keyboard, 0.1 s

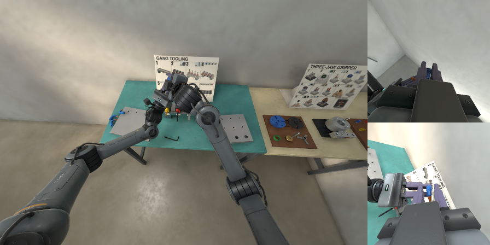R -60 369 436, -35 37 86, 30 -83 47, 27. L -57 402 472, 47 -67 57, -80 -6 59, 16. Base. Head 15 60. Camera 1590, 0 86 51, 100 0 0

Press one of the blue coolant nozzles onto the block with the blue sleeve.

R> a1 f1 w2 x1 L> x16
